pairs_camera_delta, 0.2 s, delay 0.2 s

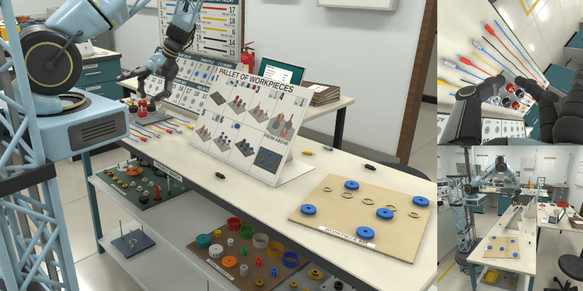R -264 -190 1468, -48 77 42, -87 -48 -10, 18, tips 0 -22 176, 30 125 157, 0 20 178, -30 125 157. Base. Camera 566, -1 -91 -41

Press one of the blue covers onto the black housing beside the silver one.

position x=+73 y=+43 z=-103 rotation rx=-1.3 ry=+0.5 rz=-4.7 grip=+10 thumb thumb_x=+0 thumb_y=-6 thumb_z=+0 index index_x=+0 index_y=+0 index_z=+1 middle middle_x=+0 middle_y=+6 middle_z=+0 ring ring_x=+0 ring_y=+0 ring_z=+1 | base forward=+0 left=+0 turn_left=+0.0
